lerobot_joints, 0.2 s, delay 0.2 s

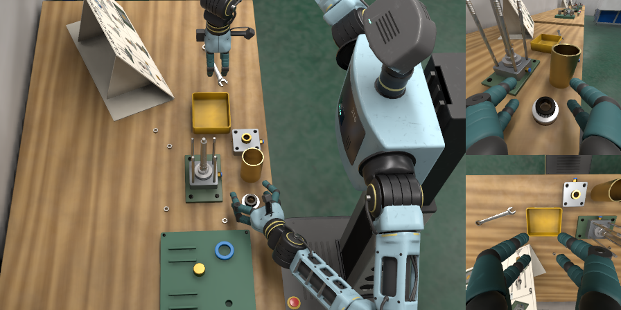R joints 126 61 -113 115 -71 91 141, 416 -242 232, 0 0 -100, 0 100 0, 40, tips 18 -28 131, 19 28 131, -19 28 131, -19 -28 131. L joints 0 69 -45 132 -79 15 -151, 336 61 59, 32 -87 -37, -94 -34 0, 75, tips 18 45 131, 19 -46 131, -19 -46 132, -19 46 131. Torso joints 745. Base. Camera 497 816 1447, -7 -54 -84, -100 6 5
{"right_j1.pos": 126.1, "right_j2.pos": 60.7, "right_j3.pos": -112.9, "right_j4.pos": 115.3, "right_j5.pos": -70.9, "right_j6.pos": 91.1, "right_j7.pos": 141.3, "right_grip.pos": 36, "right_thumb_x.pos": 18.4, "right_thumb_y.pos": -28.1, "right_thumb_z.pos": 131.2, "right_index_x.pos": 18.6, "right_index_y.pos": 28.0, "right_index_z.pos": 130.8, "right_middle_x.pos": -18.6, "right_middle_y.pos": 27.9, "right_middle_z.pos": 131.1, "right_ring_x.pos": -18.6, "right_ring_y.pos": -27.7, "right_ring_z.pos": 131.1, "left_j1.pos": 0.3, "left_j2.pos": 69.3, "left_j3.pos": -44.8, "left_j4.pos": 132.1, "left_j5.pos": -79.4, "left_j6.pos": 14.5, "left_j7.pos": -151.2, "left_grip.pos": 67, "left_thumb_x.pos": 18.5, "left_thumb_y.pos": 45.1, "left_thumb_z.pos": 131.3, "left_index_x.pos": 18.6, "left_index_y.pos": -45.8, "left_index_z.pos": 131.3, "left_middle_x.pos": -18.6, "left_middle_y.pos": -46.2, "left_middle_z.pos": 131.6, "left_ring_x.pos": -18.6, "left_ring_y.pos": 45.7, "left_ring_z.pos": 131.4, "t1.pos": 745.2, "forward.pos": 0.0, "left.pos": 0.0, "turn_left.pos": 0.0}

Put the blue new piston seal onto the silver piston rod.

{"right_j1.pos": 126.2, "right_j2.pos": 60.7, "right_j3.pos": -112.9, "right_j4.pos": 115.3, "right_j5.pos": -70.9, "right_j6.pos": 91.1, "right_j7.pos": 141.3, "right_grip.pos": 36, "right_thumb_x.pos": 18.4, "right_thumb_y.pos": -28.2, "right_thumb_z.pos": 131.2, "right_index_x.pos": 18.6, "right_index_y.pos": 27.7, "right_index_z.pos": 130.8, "right_middle_x.pos": -18.6, "right_middle_y.pos": 27.3, "right_middle_z.pos": 131.2, "right_ring_x.pos": -18.6, "right_ring_y.pos": -27.6, "right_ring_z.pos": 131.4, "left_j1.pos": -15.8, "left_j2.pos": 75.9, "left_j3.pos": -16.9, "left_j4.pos": 127.4, "left_j5.pos": -48.6, "left_j6.pos": 27.0, "left_j7.pos": -172.6, "left_grip.pos": 66, "left_thumb_x.pos": 18.4, "left_thumb_y.pos": 44.6, "left_thumb_z.pos": 131.3, "left_index_x.pos": 18.6, "left_index_y.pos": -45.2, "left_index_z.pos": 131.3, "left_middle_x.pos": -18.6, "left_middle_y.pos": -45.9, "left_middle_z.pos": 131.6, "left_ring_x.pos": -18.6, "left_ring_y.pos": 45.5, "left_ring_z.pos": 131.0, "t1.pos": 745.1, "forward.pos": 0.0, "left.pos": 0.0, "turn_left.pos": 0.0}
